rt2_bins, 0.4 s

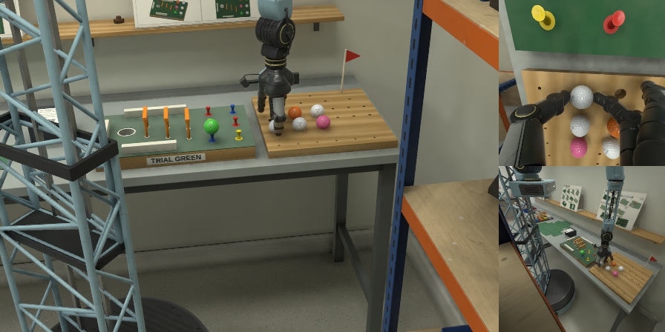R 564 -197 28, 0 0 -100, 78 63 0, 38, tips 0 -32 176, 30 108 169, 0 29 178, -30 108 170. Base. Camera -860 -1033 832, 73 48 -50, 53 -85 -3

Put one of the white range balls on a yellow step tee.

0 113 135 155 128 128 128 217 128 128 128 128 122 132 128 128 128 128 124 131 128 128 128
